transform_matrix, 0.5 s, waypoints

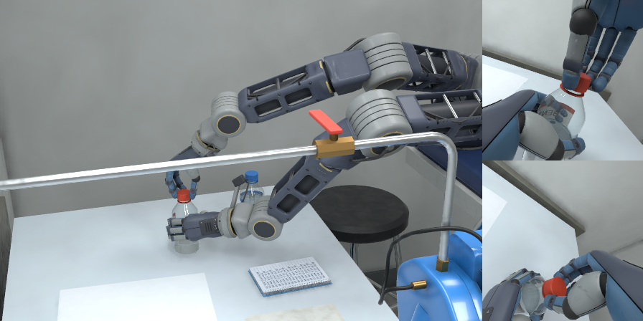R 893 -78 139, 0 -1 -100, 82 -57 0, 21, tips 11 22 104, 17 56 106, 3 55 106, -11 49 102. L 898 -97 64, 32 -89 -33, -94 -34 -1, 35, tips 13 -15 103, 18 -62 104, 4 -64 105, -10 -69 102. Camera 1086 1294 787, -21 -90 -38, -97 24 -2
right matrix: 0.566 0.825 -0.001 0.893 0.825 -0.566 -0.006 -0.078 -0.006 0.002 -1.000 0.139; gripper: 0.021; thumb: 0.011 0.022 0.104; index: 0.017 0.056 0.106; middle: 0.003 0.055 0.106; ring: -0.011 0.049 0.102
left matrix: 0.102 -0.941 0.323 0.898 -0.317 -0.339 -0.886 -0.097 0.943 -0.012 -0.333 0.064; gripper: 0.035; thumb: 0.013 -0.015 0.103; index: 0.018 -0.062 0.104; middle: 0.004 -0.064 0.105; ring: -0.010 -0.069 0.102

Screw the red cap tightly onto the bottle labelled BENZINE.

right matrix: 0.617 0.787 0.000 0.893 0.787 -0.617 -0.006 -0.079 -0.004 0.003 -1.000 0.138; gripper: 0.005; thumb: 0.019 0.057 0.086; index: 0.016 0.031 0.095; middle: 0.004 0.043 0.100
left matrix: 0.122 -0.938 0.325 0.897 -0.323 -0.347 -0.880 -0.097 0.939 0.002 -0.345 0.059; gripper: 0.021; thumb: 0.014 -0.050 0.091; index: 0.017 -0.043 0.099; middle: 0.004 -0.055 0.102; ring: -0.011 -0.062 0.101
